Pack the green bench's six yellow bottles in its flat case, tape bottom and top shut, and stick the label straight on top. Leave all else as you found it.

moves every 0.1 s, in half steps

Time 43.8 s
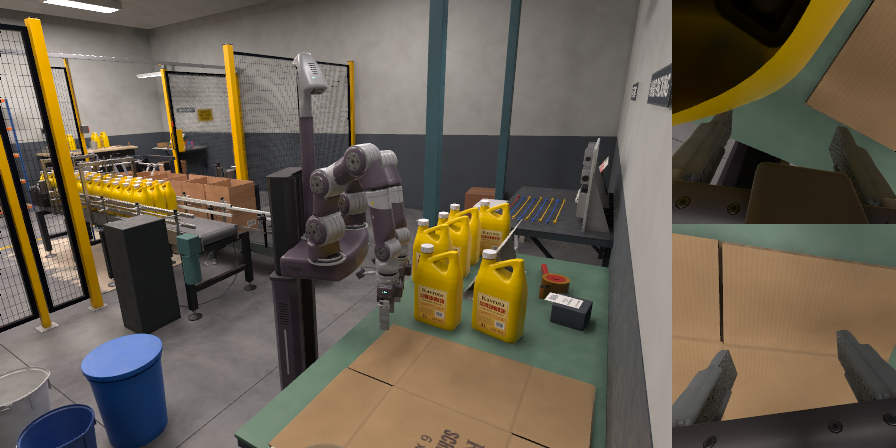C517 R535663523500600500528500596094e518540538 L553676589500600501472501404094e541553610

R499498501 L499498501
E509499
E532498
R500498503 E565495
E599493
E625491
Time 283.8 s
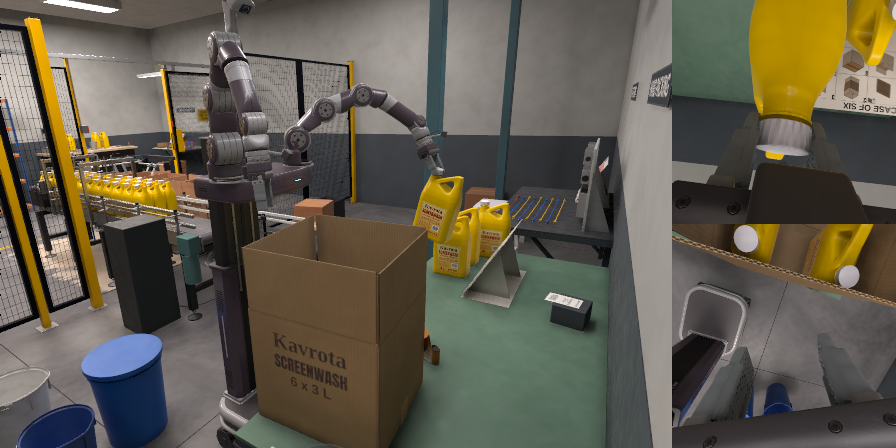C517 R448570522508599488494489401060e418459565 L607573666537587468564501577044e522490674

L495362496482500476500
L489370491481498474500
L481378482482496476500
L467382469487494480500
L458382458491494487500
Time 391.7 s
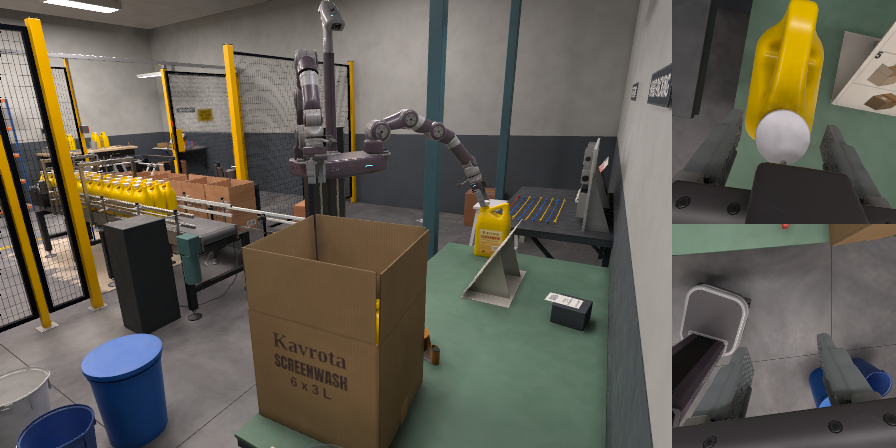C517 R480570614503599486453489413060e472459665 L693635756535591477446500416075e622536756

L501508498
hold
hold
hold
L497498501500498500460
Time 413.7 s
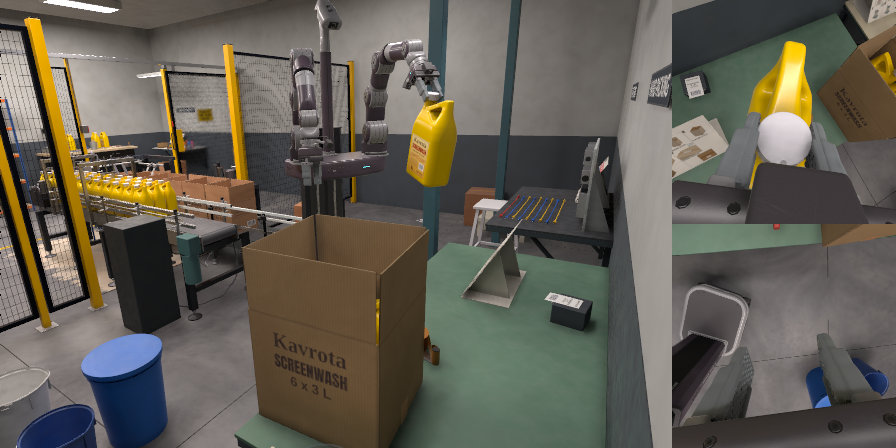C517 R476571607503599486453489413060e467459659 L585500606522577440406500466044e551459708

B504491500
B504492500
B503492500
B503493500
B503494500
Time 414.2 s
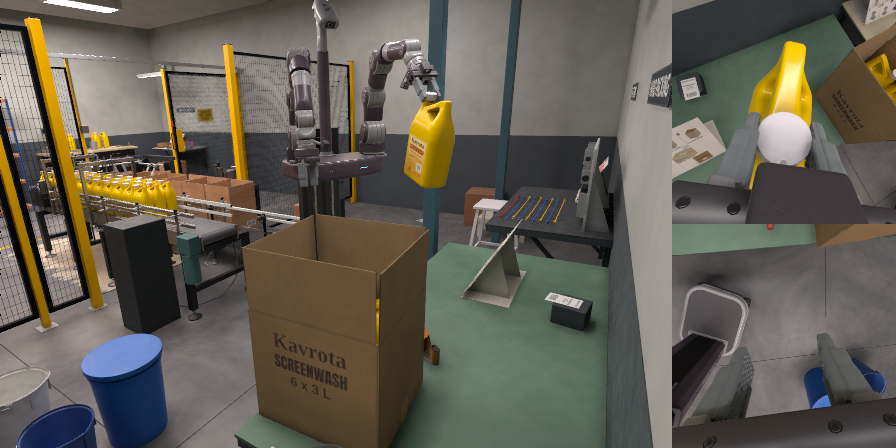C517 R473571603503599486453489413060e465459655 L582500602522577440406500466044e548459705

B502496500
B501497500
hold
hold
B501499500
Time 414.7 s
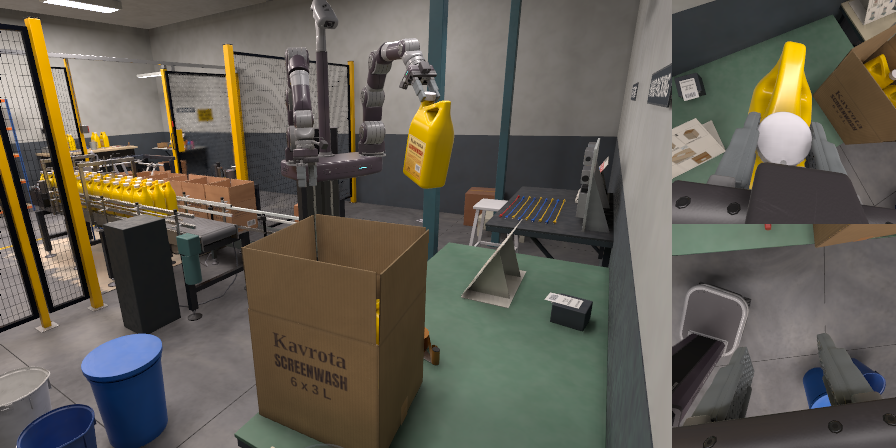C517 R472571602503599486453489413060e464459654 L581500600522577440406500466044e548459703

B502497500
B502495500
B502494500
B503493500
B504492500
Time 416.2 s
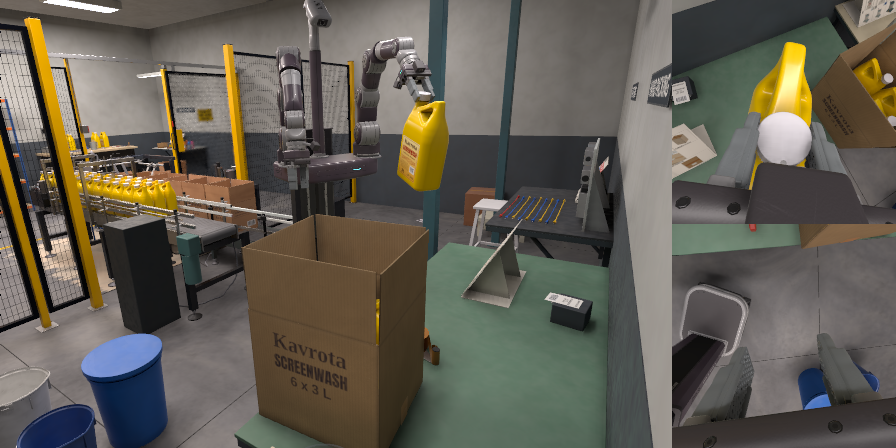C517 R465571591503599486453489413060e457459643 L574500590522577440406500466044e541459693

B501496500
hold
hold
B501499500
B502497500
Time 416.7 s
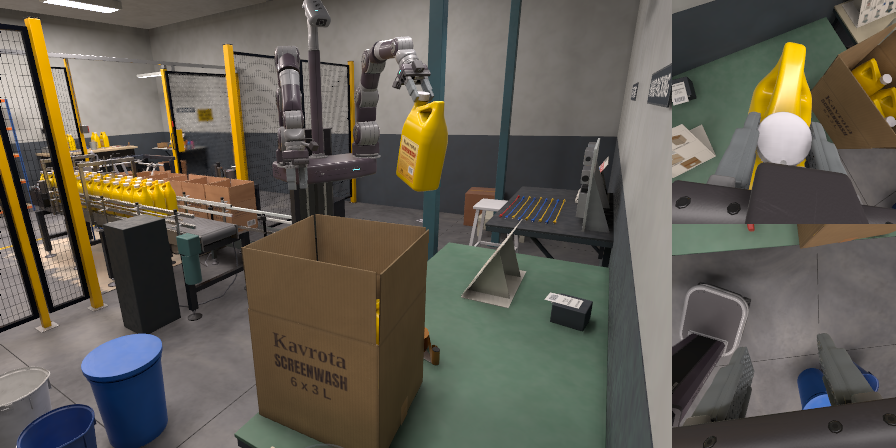C517 R465571590503599486453489413060e456459642 L573500589522577440406500466044e540459692

B502496500
B502495500
B503494500
L492478509 B504492500
B504491500
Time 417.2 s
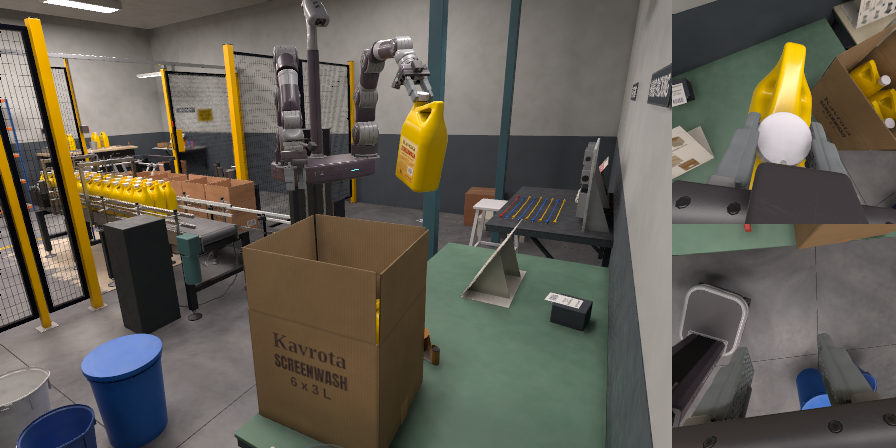C517 R463571587503599486453489413060e454459640 L571500586522577440406500466044e538459689

B504491500
B504491500
B504490500
B504490500
B505491500
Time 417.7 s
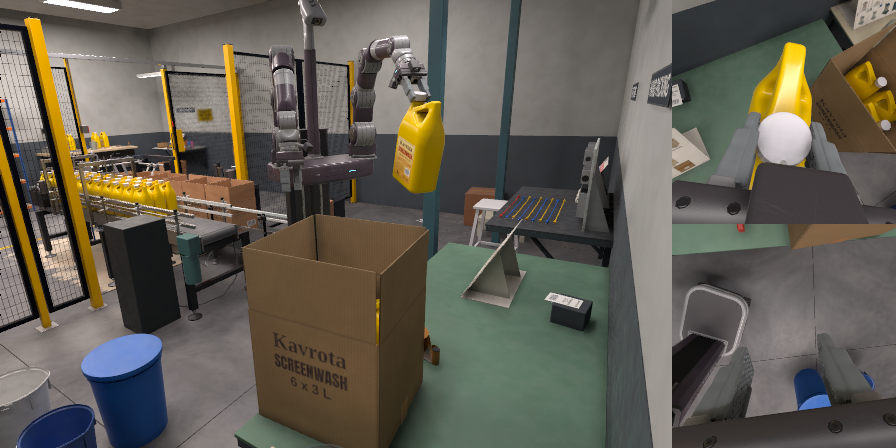C517 R460571583503599486453489413060e451459635 L568500582522577440406500466044e535459685

B504492500
B504492500
B503493500
B503494500
B502496500
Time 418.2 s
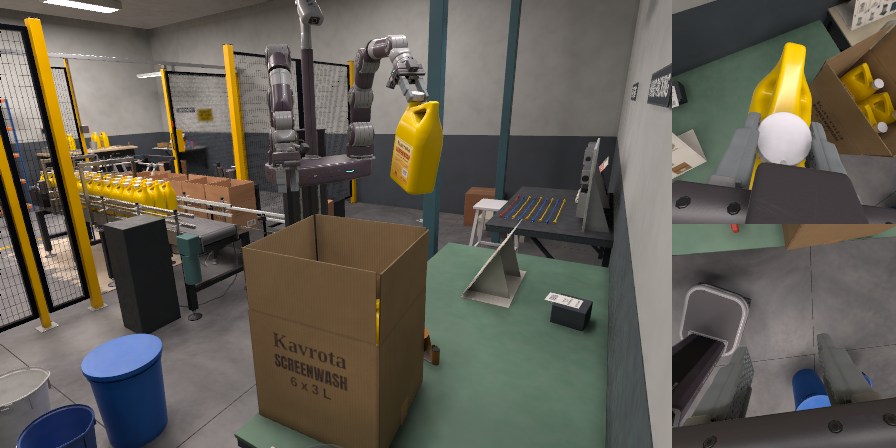C517 R457571579503599486453489413060e449459632 L566500578522577440406500466044e533459681

B501497500
hold
hold
B501499500
B502497500
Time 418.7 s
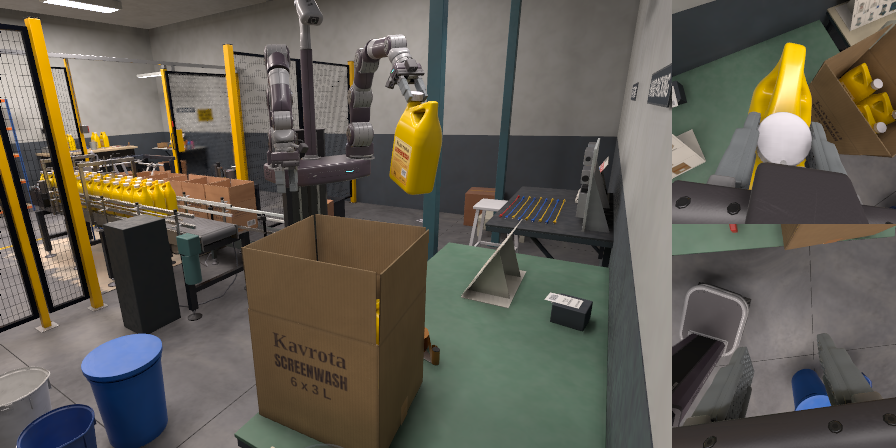C517 R457571579503599486453489413060e448459631 L565500578522577440406500466044e532459680

B502495500
B503494500
B504493500
B504492500
B504491500
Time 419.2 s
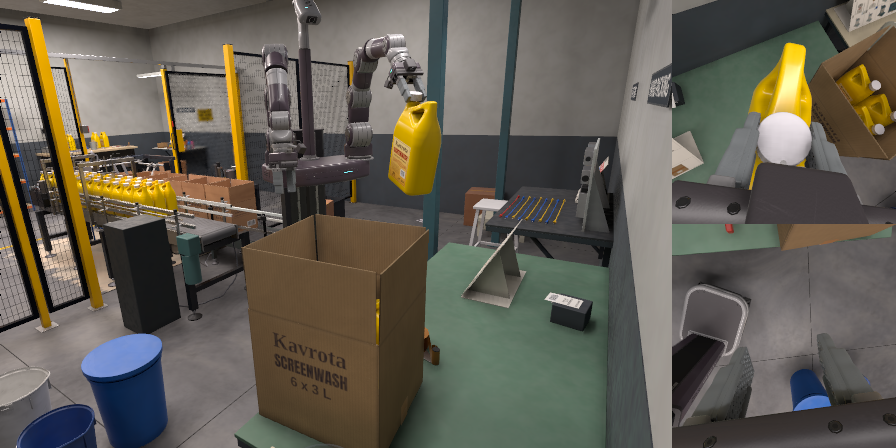C517 R455571575503599486453489413060e446459628 L563500574522577440406500466044e530459677

B504490500
B504490500
B504490500
B504491500
B504491500
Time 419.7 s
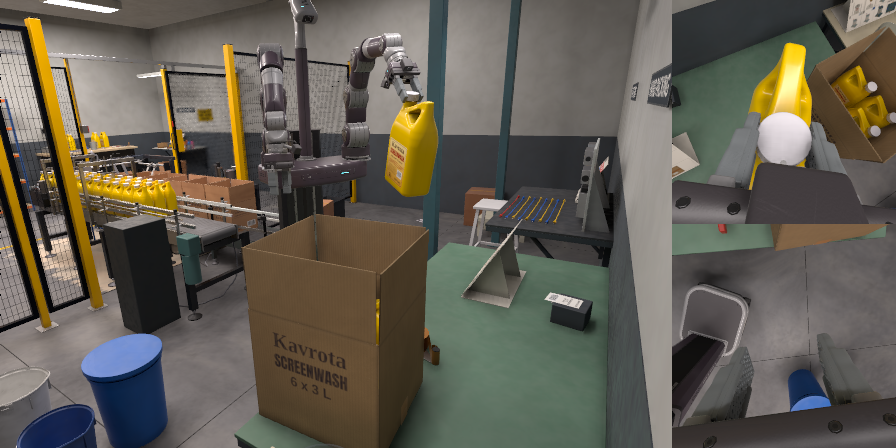C517 R452571571503599486453489413060e443459623 L560500570522577440406500466044e527459673

B504492500
B504493500
B503494500
B502495500
B502496500
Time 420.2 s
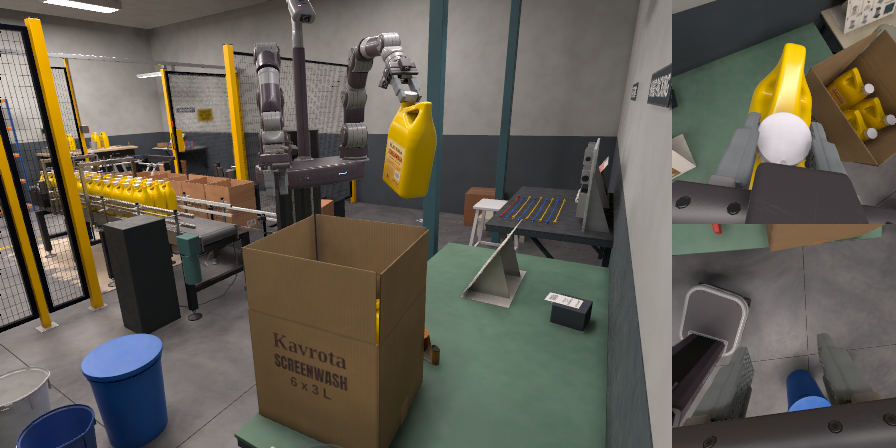C517 R450571568503599486453489413060e441459620 L558500566522577440406500466044e525459669

hold
hold
B500499500
B501497500
B502496500
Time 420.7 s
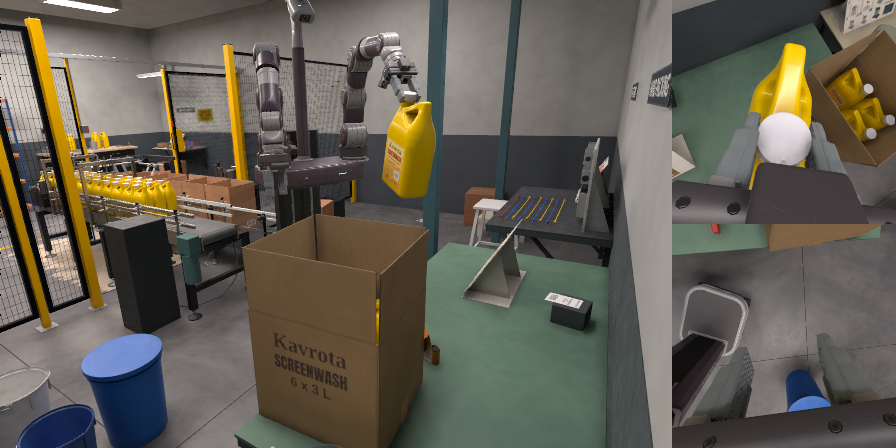C517 R449571567502599486453489413060e440459619 L558500566522577440406500466044e524459668

B503495500
B503493500
B503492500
B504491500
B505491500
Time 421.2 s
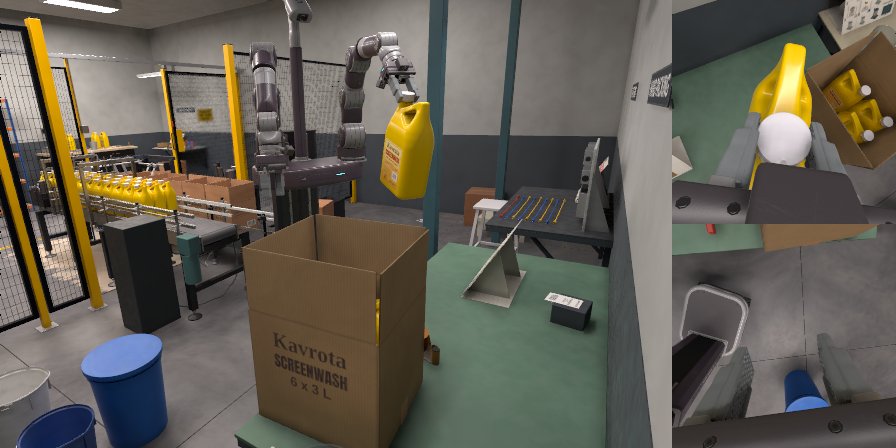C517 R447571563503599486453489413060e438459616 L555500562522577440406500466044e522459665

B505490500
B504490500
B504491500
B504491500
B504492500
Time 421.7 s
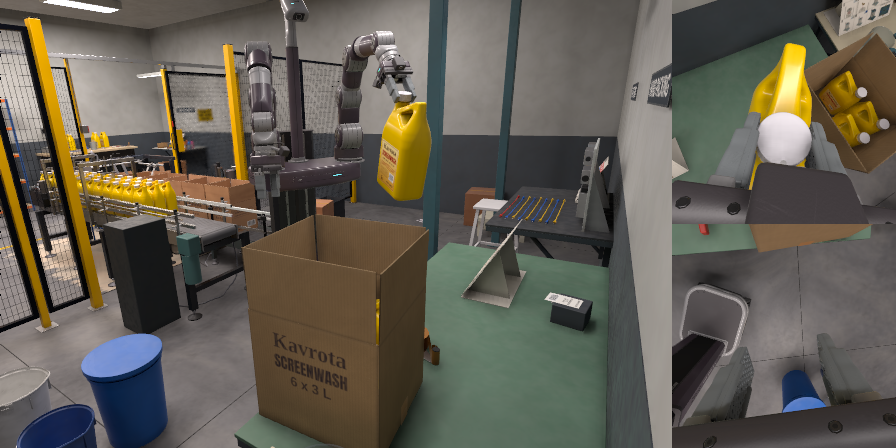C517 R444571559503599486453489413060e435459611 L552500558522577440406500466044e519459661

B503493500
B503494500
B502495500
B502496500
hold
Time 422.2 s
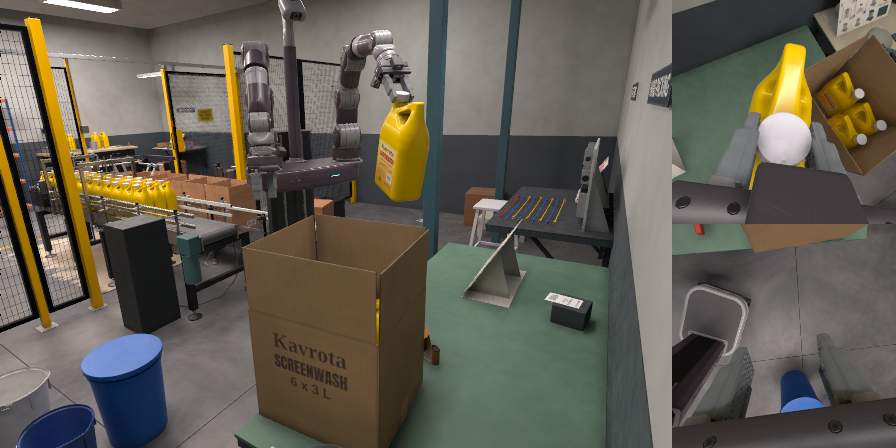C517 R442571556503599486453489413060e433459608 L550500555522577440406500466044e517459658

hold
B500499500
B501497500
B502496500
B503494500
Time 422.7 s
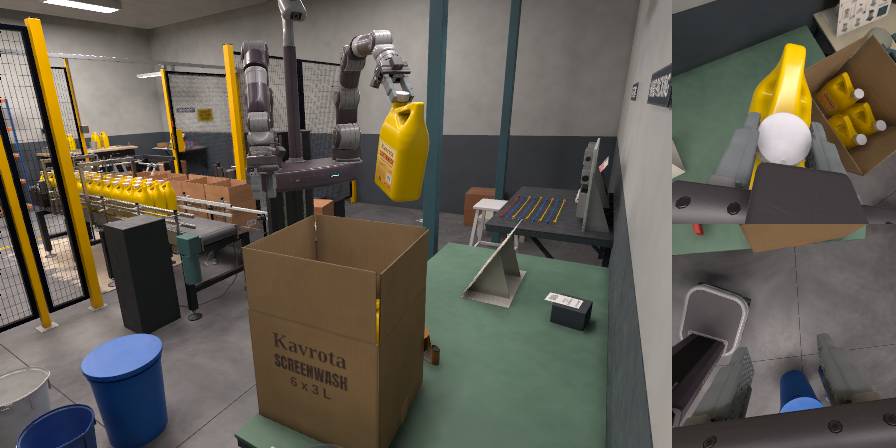C517 R441571556502599486453489413060e432459607 L550500555522577440406500466044e516459657

B503493500
B504492500
B504491500
B504491500
B504491500
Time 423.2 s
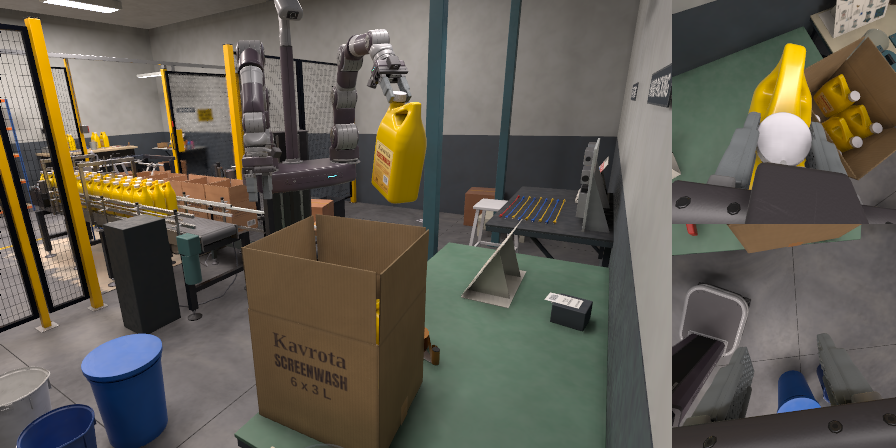C517 R439571551503599486453489413060e430459603 L547500550522577440406500466044e514459653

B505490500
B505490500
B504491500
B503492500
B503493500
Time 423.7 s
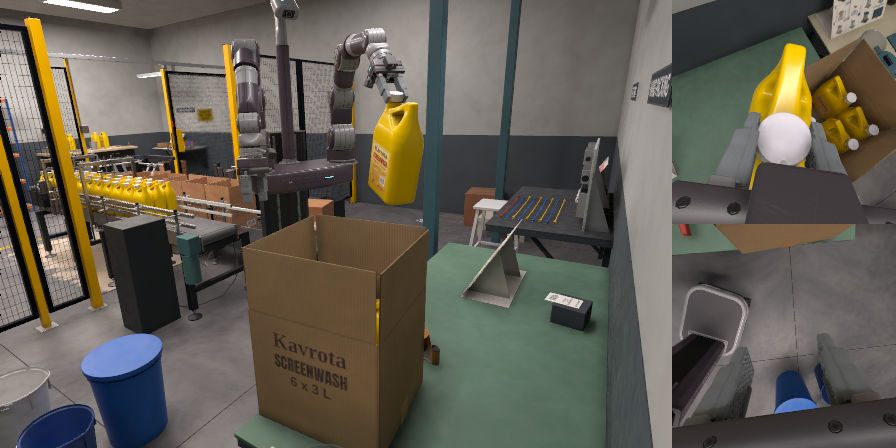C517 R436571547503599486453489413060e427459599 L544500545522577440406500466044e511459649

B503494500
B502495500
B501497500
hold
B501499500
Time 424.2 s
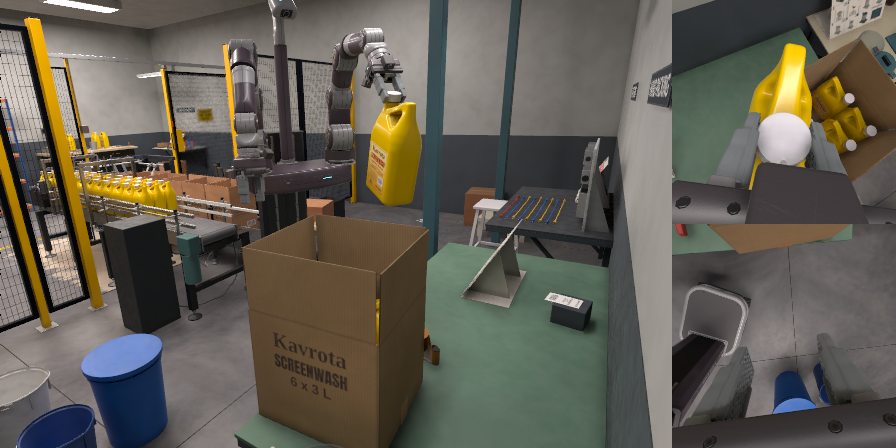C517 R434571545503599486453489413060e426459597 L542500544522577440406500466044e509459647

B501498500
B502497500
B502496500
B503494500
B503493500
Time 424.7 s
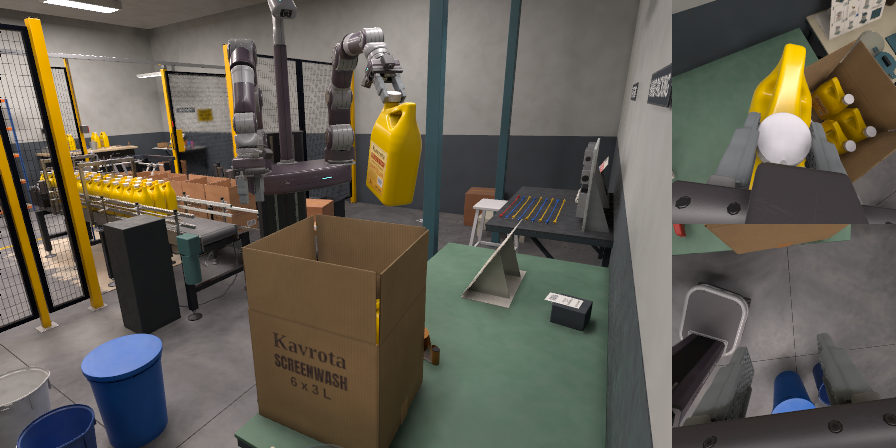C517 R433571543502599486453489413060e425459595 L542500542522577440406500466044e508459645

B504492500
B504491500
B504491500
B504491500
B504490500
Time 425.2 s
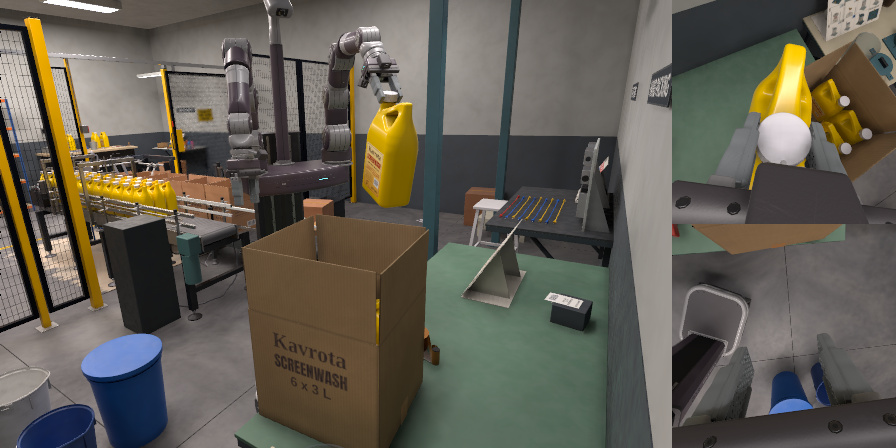C517 R430571539503599486453489413060e422459591 L539500538522577440406500466044e505459641

B504490500
B504491500
B504492500
B504493500
B503494500
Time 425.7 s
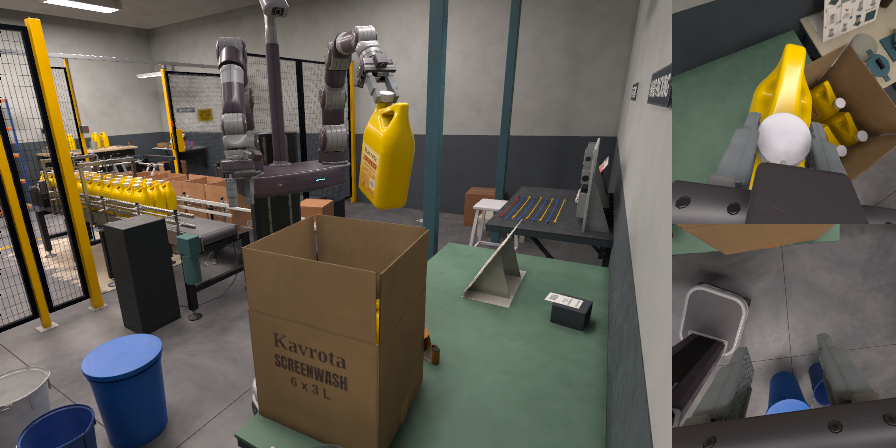C517 R427571535503599486453489413060e419459587 L536500534522577440406500466044e503459637

B502496500
B501497500
hold
hold
B501499500
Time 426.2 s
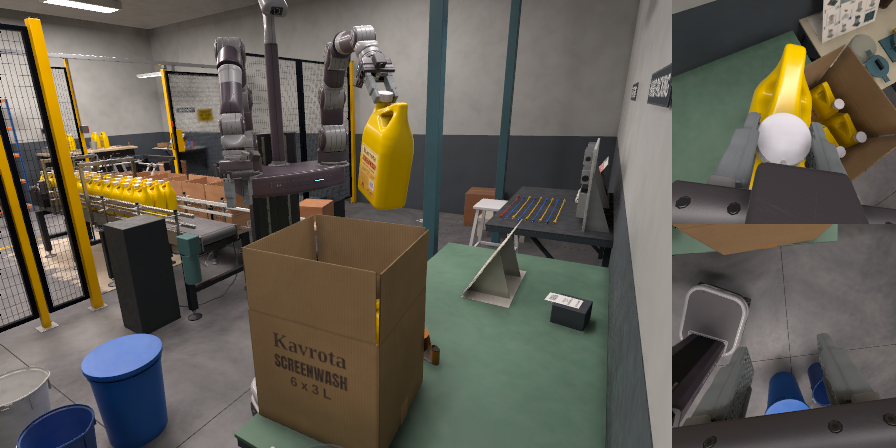C517 R427571534503599486453489413060e418459586 L535500533522577440406500466044e502459636

B502497500
B502495500
B503494500
B503493500
B504492500
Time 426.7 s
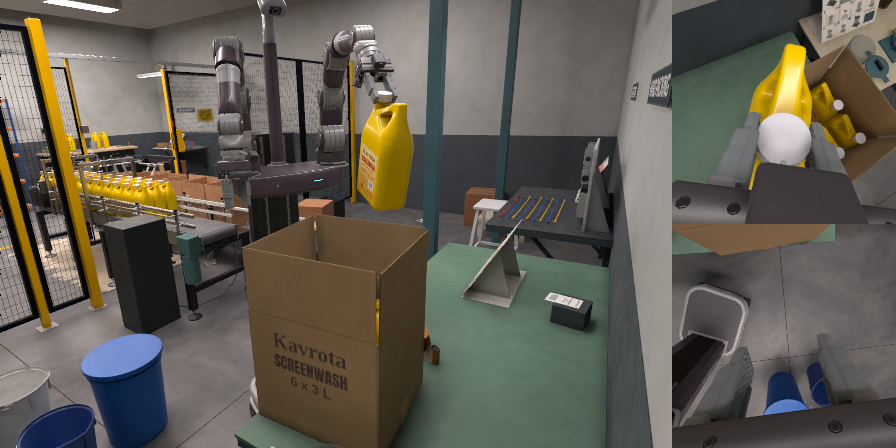C517 R425571531502599486453489413060e417459583 L534500530522577440406500466044e500459633

B504491500
B504491500
B504490500
B505490500
B505490500
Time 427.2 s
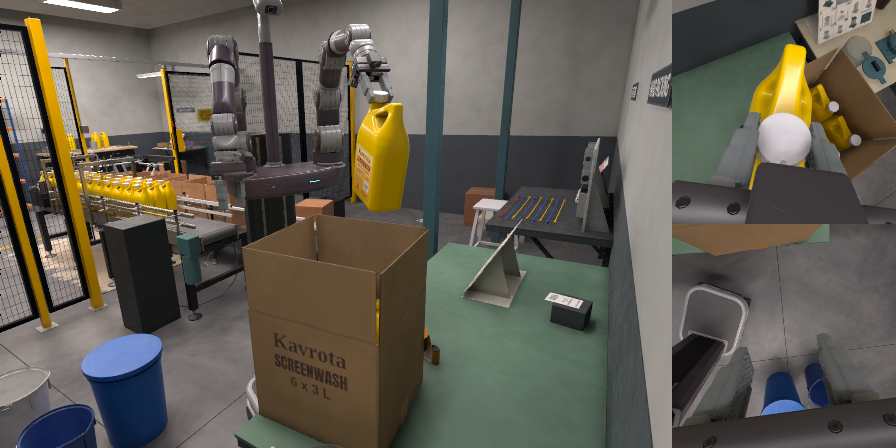C517 R422571527503599486453489413060e413459579 L531500526522577440406500466044e497459629

B504491500
B503492500
B503493500
B503494500
B503495500
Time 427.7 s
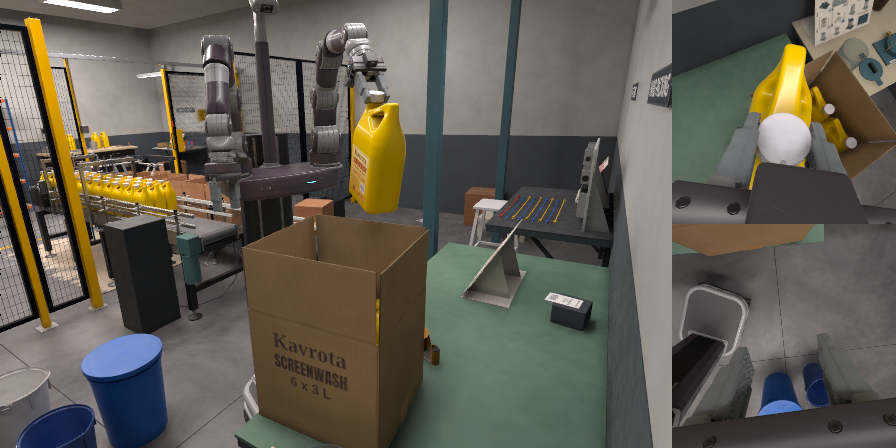C517 R419571523503599486453489413060e411459575 L528500522522577440406500466044e495459625

B502496500
hold
hold
B500499500
B501498500
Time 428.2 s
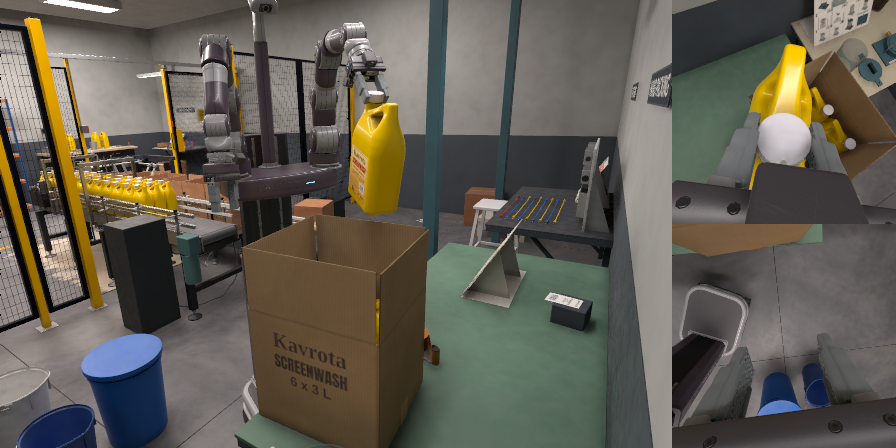C517 R419571522503599486453489413060e410459574 L527500521522576439406500466044e494459624

B502496500
B502495500
B503494500
B504493500
B504491500
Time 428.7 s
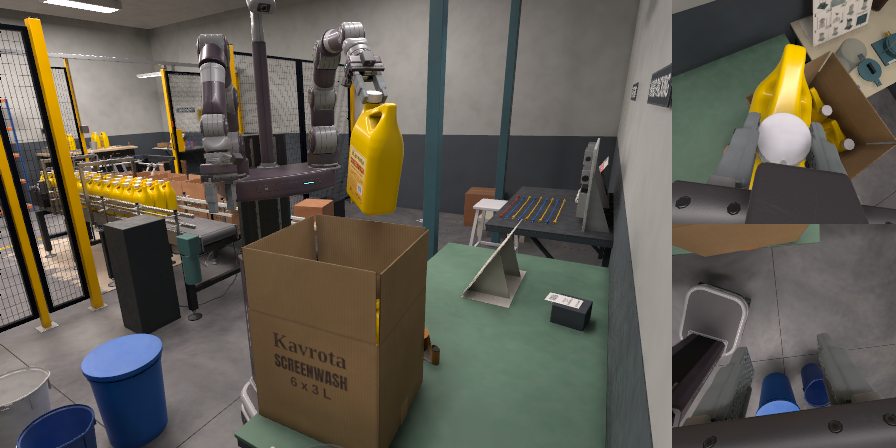C517 R417571520503599486453489413060e409459572 L526500519522577440406500466044e492459621

B504490500
B505489500
B505489500
B506488500
B506486500
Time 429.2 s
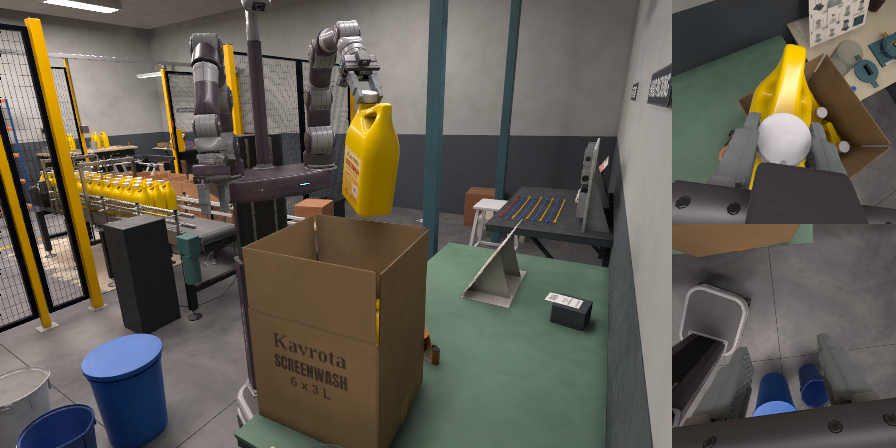C517 R414571515503599486453489413060e405459567 L522500514522577440406500466044e489459616

B507485500
B507485500
B507485500
B507484500
B507484500
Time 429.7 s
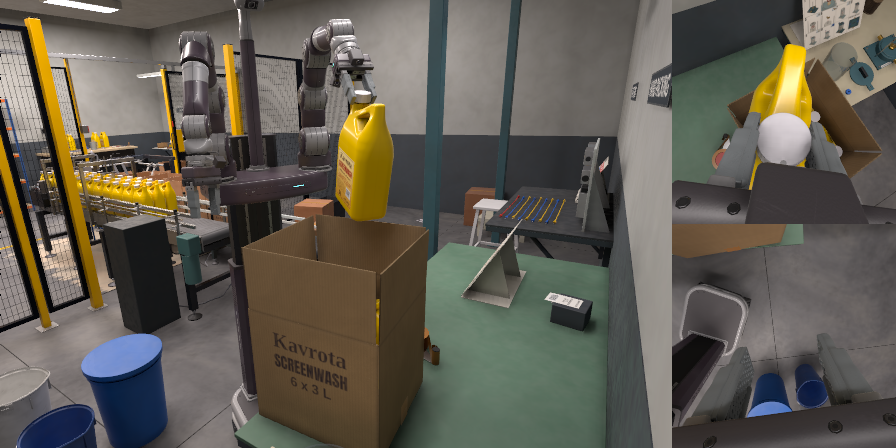C517 R409571507503599486453489413060e400459559 L517500506522577440406500466044e484459609

B508484500
B508484500
B507484500
B507484500
B508484500
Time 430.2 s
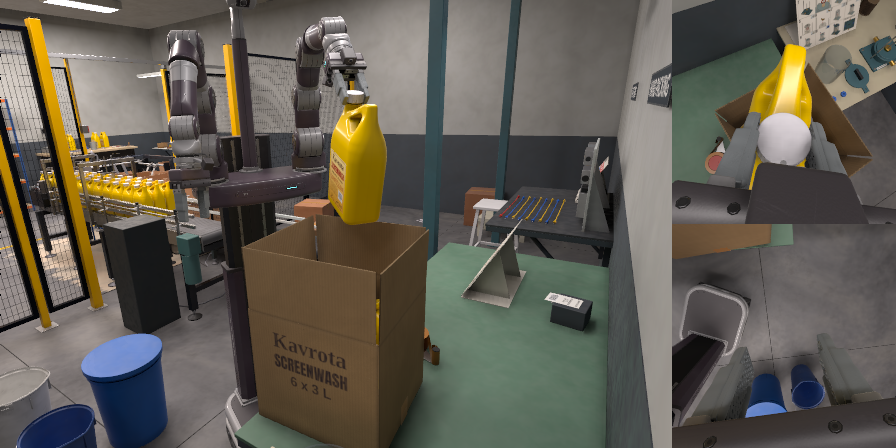C517 R404571499503599486453489413060e395459552 L512501498522577440406500466044e479459601

B507484500
B507485500
B507486500
B506486500
B506487500
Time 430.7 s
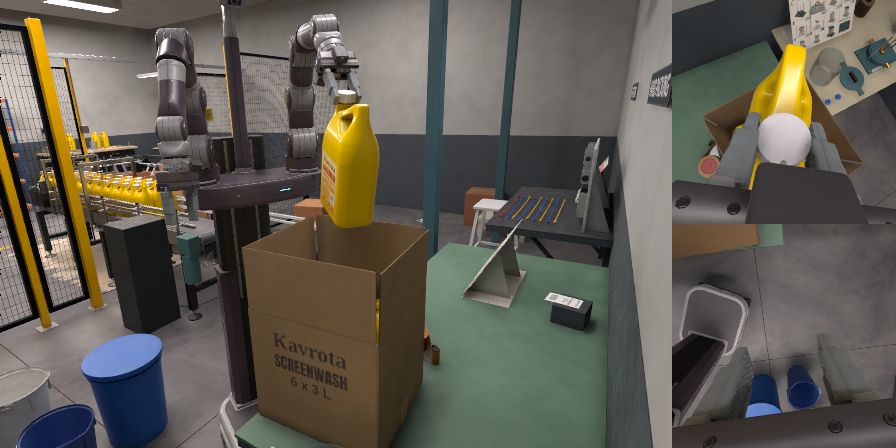C517 R399571492503599486453489413060e390459545 L507500491522577440406500466044e474459594

B506488500
B505489500
B504489500
B504490500
B504492500
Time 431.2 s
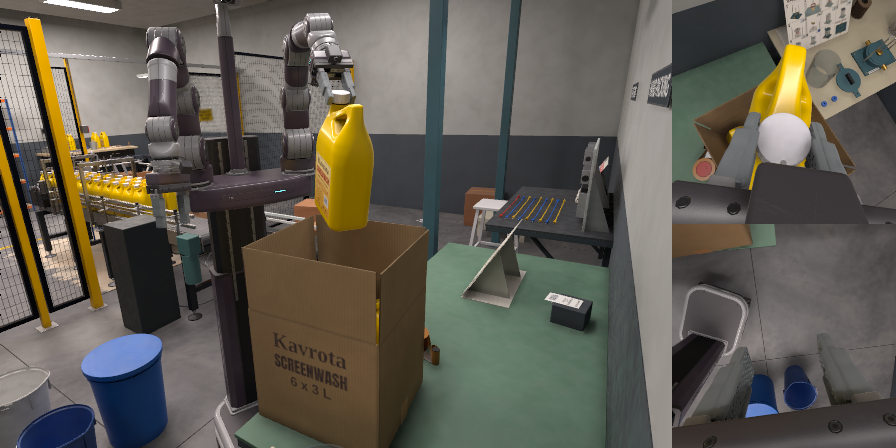C517 R395571487503599486453489413060e386459539 L503500486522577440406500466044e470459589

B503494500
B503495500
B502496500
B501497500
hold
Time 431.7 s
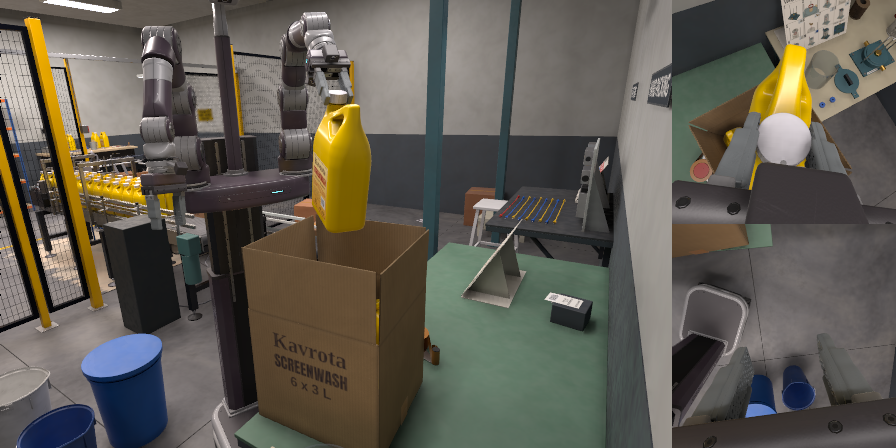C517 R394571485503599486453489413060e385459537 L502500483522577440406500466044e469459586

hold
hold
hold
hold
hold
